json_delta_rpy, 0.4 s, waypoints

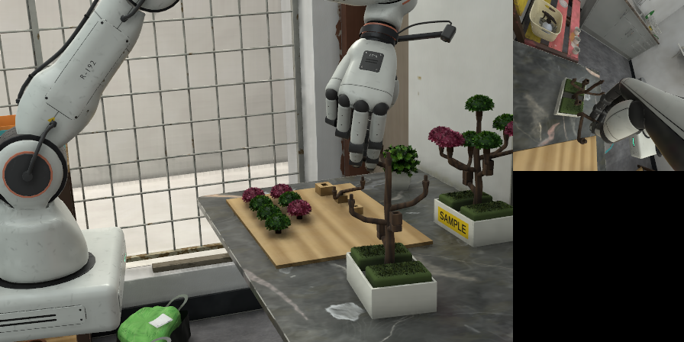R 622 17 217, -10 23 -97, -44 -88 -17, 2, tips 22 53 176, 33 77 178, 9 76 178, -14 60 79, -31 60 73. Base. Camera 289 -1169 544, 11 96 -27, 99 -13 -6

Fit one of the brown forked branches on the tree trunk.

{"arm": {"position": {"x": -13.1, "y": -30.8, "z": -17.3}, "rotation": {"roll": -2.0, "pitch": 2.4, "yaw": -25.1}, "grip": 0.00, "thumb": {"thumb_x": 1.2, "thumb_y": 13.9, "thumb_z": -4.4}, "index": {"index_x": -1.5, "index_y": -7.0, "index_z": -2.5}, "middle": {"middle_x": -0.5, "middle_y": -6.4, "middle_z": -2.9}, "ring": {"ring_x": -0.2, "ring_y": 0.4, "ring_z": -0.5}, "little": {"little_x": 0.6, "little_y": 0.0, "little_z": 0.0}}}
